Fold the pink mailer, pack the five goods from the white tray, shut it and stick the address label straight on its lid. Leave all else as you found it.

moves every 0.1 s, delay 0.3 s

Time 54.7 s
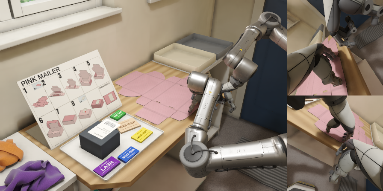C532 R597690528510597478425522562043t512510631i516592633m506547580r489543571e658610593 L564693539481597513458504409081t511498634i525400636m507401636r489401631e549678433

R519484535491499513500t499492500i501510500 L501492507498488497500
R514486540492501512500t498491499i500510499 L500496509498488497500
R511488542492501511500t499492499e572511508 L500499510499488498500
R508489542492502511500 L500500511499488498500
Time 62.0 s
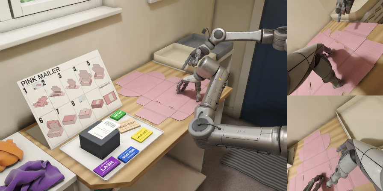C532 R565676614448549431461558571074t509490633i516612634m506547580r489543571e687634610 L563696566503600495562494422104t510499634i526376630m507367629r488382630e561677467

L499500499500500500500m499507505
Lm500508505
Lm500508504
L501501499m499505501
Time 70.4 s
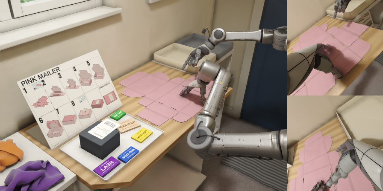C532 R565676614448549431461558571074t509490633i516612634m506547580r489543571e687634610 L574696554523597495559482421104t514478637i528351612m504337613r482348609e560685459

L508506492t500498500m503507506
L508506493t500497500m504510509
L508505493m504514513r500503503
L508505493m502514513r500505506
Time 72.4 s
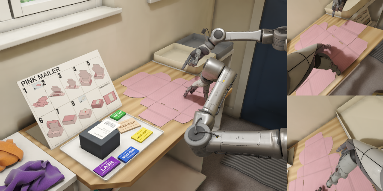C532 R565676614448549431461558571074t509490633i516612634m506547580r489543571e687634610 L575691549525596487557474422104t515468636i528351612m508335610r482349610e555675458

L468499520498498501500
L469500520499498501500m500500501
L469500520499498501500
L472503517
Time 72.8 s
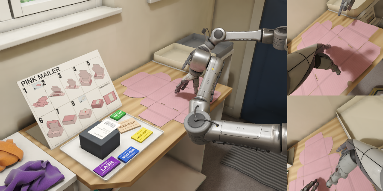C532 R565676614448549431461558571074t509490633i516612634m506547580r489543571e687634610 L563689556528594481558468425104t515468636i528351612m505340615r482349610e556666463

L478507513500499502500
L484508508
L489508505
L494505503
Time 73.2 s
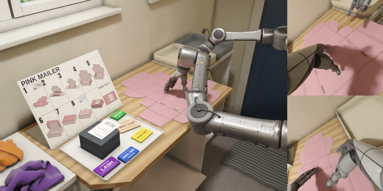C532 R565676614448549431461558571074t509490633i516612634m506547580r489543571e687634610 L550690563528594480560467427104t515468636i528351612m505340616r482349610e558661469

hold
Lm498500499
Lm498499497
Lm497498497
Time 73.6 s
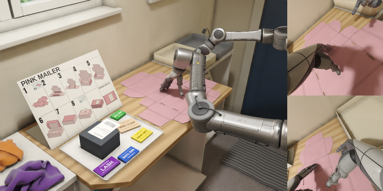C532 R565676614448549431461558571074t509490633i516612634m506547580r489543571e687634610 L547692565527594481560468427104t515468636i528351612m506340616r482349610e559661471

hold
Lm498499500
L500501498m499502503
Lm501505506
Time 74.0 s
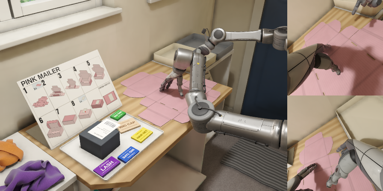C532 R565676614448549431461558571074t509490633i516612634m506547580r489543571e687634610 L547692565526595481560468427104t515468636i528351612m504338614r482349610e559661471

L500502499m502506506
Lm502507507
Lm502507507
hold
Lm502506505
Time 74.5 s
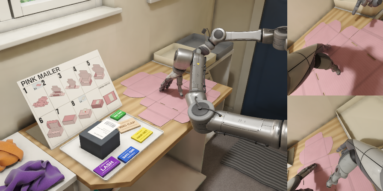C532 R565676614448549431461558571074t509490633i516612634m506547580r489543571e687634610 L547692566525595482561470427104t515468636i528351612m505340617r482349610e559662470

Lm501503502
Lm501500498
Lm500499498
Lm500500499
Lm500501501
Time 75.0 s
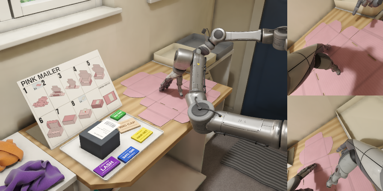C532 R565676614448549431461558571074t509490633i516612634m506547580r489543571e687634610 L547693566525595482561470427104t515468636i528351612m505340616r482349610e559662470

L501501498m500502502
Lm499504505
Lm499505506
L502501497m500505506
L504502496m500506506
L506503494m501507507
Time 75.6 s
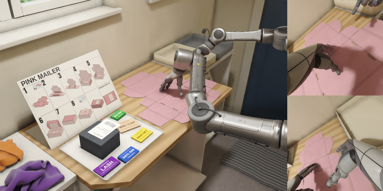C532 R565676614448549431461558571074t509490633i516612634m506547580r489543571e687634610 L547693566526595482561470427104t515468636i528351612m505340615r482349610e559662470

L508502492m501508508
L510502490m502510508
L512502490m501507505
L512502490m500504503
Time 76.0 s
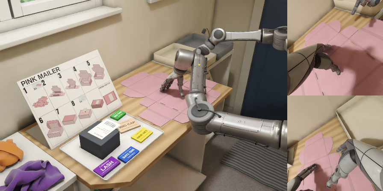C532 R565676614448549431461558571074t509490633i516612634m506547580r489543571e687634610 L549693564525595482561470427104t515468636i528351612m505338615r482349610e558663469

L512502489m500505504
L512501489m499506505
L511501489m498508507
L511502489m498509508
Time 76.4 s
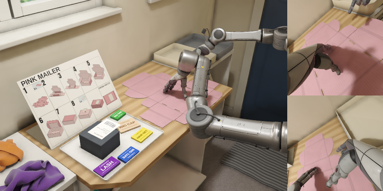C532 R565676614448549431461558571074t509490633i516612634m506547580r489543571e687634610 L553693561525595482561470427104t515468636i528351612m506339614r482349610e557666465

L512502489m498509508
L512502489m499508508
L512502489m501506507
L512502489m502506507
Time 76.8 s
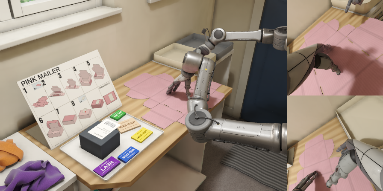C532 R565676614448549431461558571074t509490633i516612634m506547580r489543571e687634610 L557693557525595482561470426104t515468636i528351612m504340615r482349610e556668463

L512502489m504507507
L512502489m504506505
L512502490m503500499
L512502490m501498496
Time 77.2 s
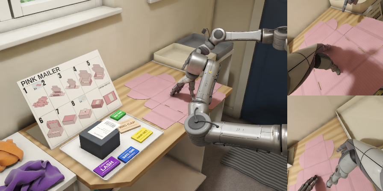C532 R565676614448549431461558571074t509490633i516612634m506547580r489543571e687634610 L562693553525595483561471427104t515468636i528351612m505339615r482349610e555670460

L512502489m499499497
L511501489m496503502
L511500490m494510509
L510500491m494510510
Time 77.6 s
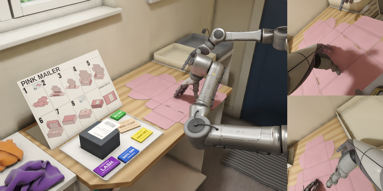C532 R565676614448549430461558571074t509490633i516612634m506547580r489543571e687634610 L567693550526595482561470427104t515468636i528351612m507336611r482349610e555672458

L508501492m496507508
L506502493m500505507
L505502495m504505506
L503502496m507508509
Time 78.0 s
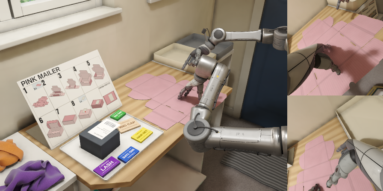C532 R565676614448549431461558571074t509490633i516612634m506547580r489543571e687634610 L571693546525595482561470426104t515468636i528351612m502338612r482349610e555674456

Lm510513512
Lm510515513
L502502499m508513511
Lm502512510
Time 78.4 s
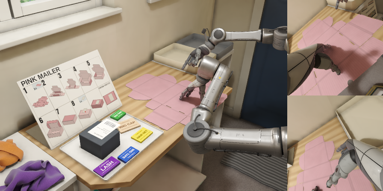C532 R565676614448549431461558571074t509490633i516612634m506547580r489543571e687634610 L572693545525595482561470427104t515468636i528351612m505336612r482349610e554674456

Lm496511509
Lm491510508
L503503497m488509507
L504503496m487509507
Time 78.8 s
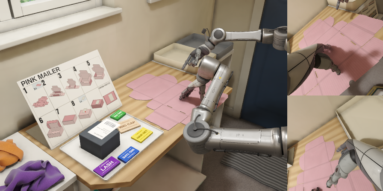C532 R565676614448549431461558571074t509490633i516612634m506547580r489543571e687634610 L572693545525595483562471427104t515468636i528351612m510340616r482349610e554674456

L505502495m488510507
L506503494m493509507
L508503494m501508507
L509502493m510507507
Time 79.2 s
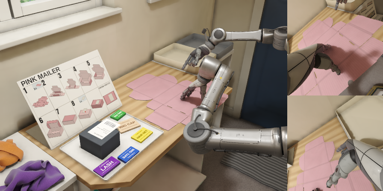C532 R565676614448549431461558571074t509490633i516612634m506547580r489543571e687634610 L574693545525595483560471426104t515468636i528351612m498341616r482349610e555674456

L511502493m513508508
L511502494m513508508
L512502494m513509508
L512502494
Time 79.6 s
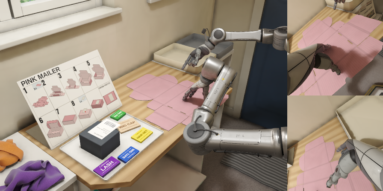C532 R565676614448549431461558571074t509490633i516612634m506547580r489543571e687634610 L577693542525595483561471427104t515468636i528351612m503340616r482349610e555675455

L511502494m504509507
L511502494m494505504
L510502494m487502501
L508502494m487502501
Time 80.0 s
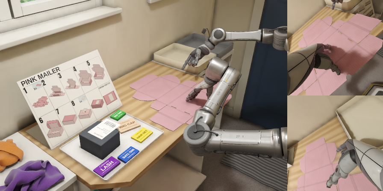C532 R565676614448549431461558571074t509490633i516612634m506547580r489543571e687634610 L581693541525595483561471427104t515468636i528351612m514341617r482349610e555676455

L506502495m487504502
L504502496m488506504
Lm492508507
L501501498m499506507
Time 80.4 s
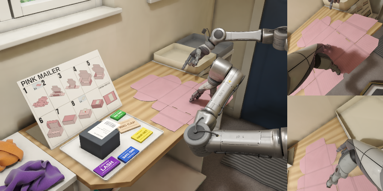C532 R565676614448549431461558571074t509490633i516612634m506547580r489543571e687634610 L585693539525595482560470426104t515468636i528351612m502338613r482349610e555677455

Lm507505507
Lm513505506
Lt500502501i500508507m512521517r502510508
R500499500 L501501499499500499500t498512500i497560524m504589517r507559522
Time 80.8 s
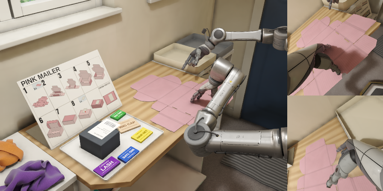C532 R565676614448549431461558571074t509490633i516612634m506547580r489543571e687634610 L585693539525595482560470426104t515468636i528351612m499339614r482349610e555677455

R499499501 L502501499500500500500t497518498i497555521m500588514r506554519e497496498
R498499501 L503503497500500501500t497517498i498536508r503534506e495493495
R497500502500501500500 L501499498502500503500t497517498i499504500m499511497r501506500e494490496
R498498502 L502493498504500505500t498515497i500494500m500480503r500496500e493484495
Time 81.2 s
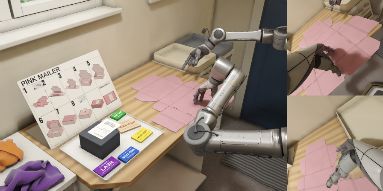C532 R565676615448549431461558571074t509490633i516612634m506547580r489543571e687634610 L585692539523596484562473426058t514479636i526401635m507409636r488398632e555676455

R499498502 L502491497505500507500t498513497i500491500m500474504r500493500e492480493
R498498503 L502491499506499508500t498511499i500490500m500477502r500491500e492477493
R497499504501501500500 L502495501507499508500t498510499i500492500m500484500r500490500e493479494
R496499504 L502497504507499507500t499510499i500491500m500488500r500491500
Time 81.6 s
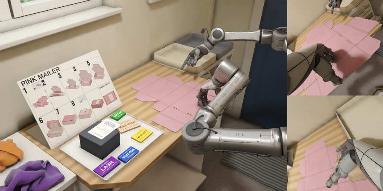C532 R564676616447549431461558571074t509490633i516612634m506547580r489543571e686635610 L585691539515598490564482425077t511497635i525401636m506406635r489400631e552669452

R496499503500501500500 L502498507508499507500i500494499r500493500
R497499503 L502498508508500507500e501501504
R497499503500501500500 L502499507508499508500i500499500
R497498503 L502498507508499508500
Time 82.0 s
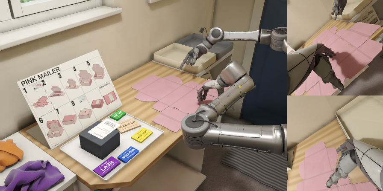C532 R562676618446549432462558572074t509490633i516612634m506547580r489543571e684635609 L585689541503600500566498425104t509510633i525389635m506388636r489388632e550664452

R497498503501501500500 L503498508508499508500
R497499503 L503499508507499507500
R496499503500501500500 L503499508507499507500
R496499503 L503499507507499507500
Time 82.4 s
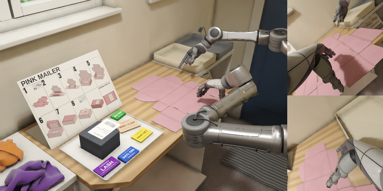C532 R561676620446550432463558572074t509490633i516612634m506547580r489543571e682636609 L586689546491599512566514427104t509510633i525388635m506388636r489386632e551665454

R497499502500501500500 L503500505506499506500
R498499502 L502499503505499504500
L501499502504500503500
hold
